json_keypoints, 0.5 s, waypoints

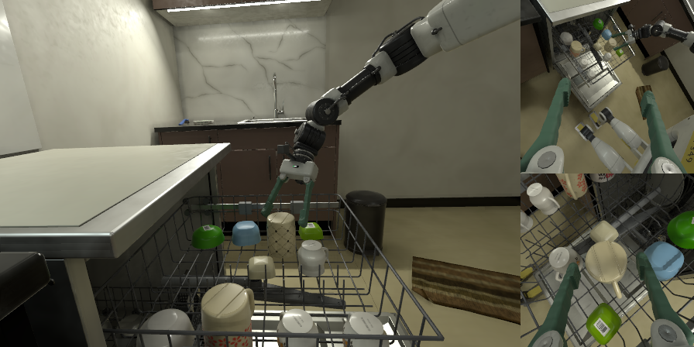R 597 -468 669, 34 54 -77, 85 -53 0, 100. L 402 78 1160, 23 -64 -73, -69 -64 34, 124. Camera 608 144 952, 7 -96 -25, -100 -7 -4
{"right": {"points": [556.2, -533.4, 761.2, 546.1, -436.6, 668.9, 647.6, -500.2, 668.9]}, "left": {"points": [374.3, 154.7, 1247.5, 352.4, 31.8, 1184.3, 451.7, 123.7, 1135.1]}}

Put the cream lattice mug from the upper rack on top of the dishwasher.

{"right": {"points": [565.4, -517.7, 738.7, 555.9, -421.2, 646.1, 657.2, -485.2, 646.5]}, "left": {"points": [374.1, 155.0, 1247.5, 352.2, 32.0, 1184.5, 451.5, 123.8, 1135.2]}}
